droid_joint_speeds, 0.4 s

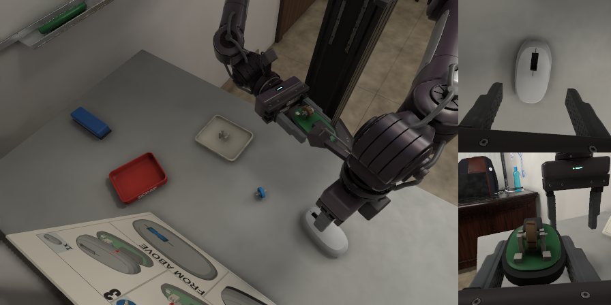R joints 8 2 -34 53 -51 26 -20, 383 159 130, 20 98 0, 98 -20 0, 57. L joints 8 2 13 82 -24 -90 -88, 488 289 101, 0 0 -100, -99 17 0, 70. Torso joints 872. Camera 749 275 595, -38 -37 -85, -68 73 -1

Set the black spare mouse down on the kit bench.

[0.00, 0.00, 0.00, 0.00, 0.00, 0.00, 0.00, 0.57, -0.14, -0.22, 0.03, 0.56, -0.06, -0.42, 0.03, 0.36, 0.000]
